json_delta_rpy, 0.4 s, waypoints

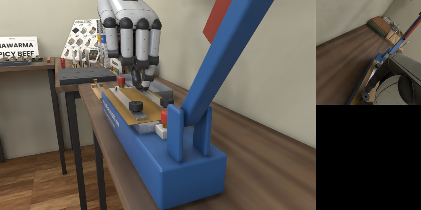R 572 -26 101, 0 0 -100, 9 -100 0, 10, tips 22 44 176, 22 88 178, 9 62 105, -14 57 94, -31 56 85. Base. Camera 411 -507 205, 37 88 -31, 92 -39 0

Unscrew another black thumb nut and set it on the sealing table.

{"arm": {"position": {"x": 0.3, "y": 0.5, "z": 0.7}, "rotation": {"roll": 0.1, "pitch": 0.0, "yaw": 0.6}, "grip": 0.00, "thumb": {"thumb_x": 1.0, "thumb_y": 10.3, "thumb_z": -2.8}, "index": {"index_x": 2.2, "index_y": -12.1, "index_z": -3.5}, "middle": {"middle_x": 0.0, "middle_y": 0.0, "middle_z": -5.0}, "ring": {"ring_x": 0.0, "ring_y": 0.0, "ring_z": -4.0}, "little": {"little_x": 1.0, "little_y": 0.0, "little_z": -4.0}}, "base": {"forward": -0.1, "left": 0.0, "turn_left": 0.0}}
